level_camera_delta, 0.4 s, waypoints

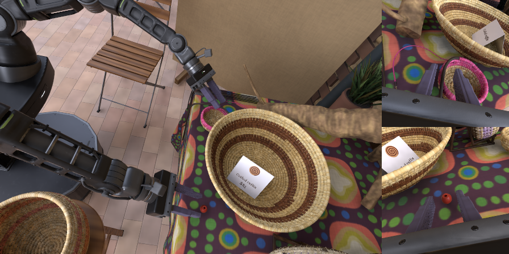R 112 620 147, 86 50 -10, -11 0 -99, 43. L 201 585 523, 68 50 -54, -59 -7 -81, 33. Camera 659, 13 82 56, 99 -15 0

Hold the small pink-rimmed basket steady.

R503503500 L503502498
